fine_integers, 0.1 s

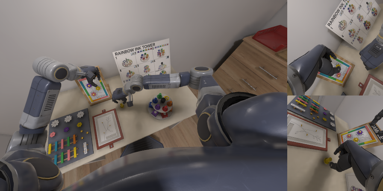R 415 59 73, 1 5 -100, 30 95 5, 18, tips 15 23 125, 15 71 125, 7 43 74, -10 40 66, -21 39 60. L 498 149 223, 1 0 -100, -91 42 -1, 18, tips 15 -24 125, 15 -71 126, 6 -43 74, -10 -40 66, -21 -39 59. Base. Head -15 60. Camera 98 -17 662, 48 -13 -87, -26 -96 0
41473,5881,7305,4717,30991,820,1849,1483,2330,12461,1484,7058,12527,662,4300,7367,-983,4036,6620,-2126,3870,5965,49845,14885,22298,-16918,26429,-69,1777,1547,-2403,12489,1549,-7053,12557,621,-4307,7431,-1001,-4000,6569,-2119,-3874,5932,0,0,0,-2681,10474

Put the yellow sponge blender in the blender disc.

41359,5871,6251,4718,30994,819,1321,1483,2930,12461,1484,6558,12527,658,4313,7391,-985,4039,6597,-2056,3882,5908,49843,14893,22301,-16915,26431,-69,1771,1549,-2354,12493,1541,-7026,12552,613,-4333,7366,-1005,-4005,6587,-2088,-3875,5931,-6,-12,-1,-2670,10464
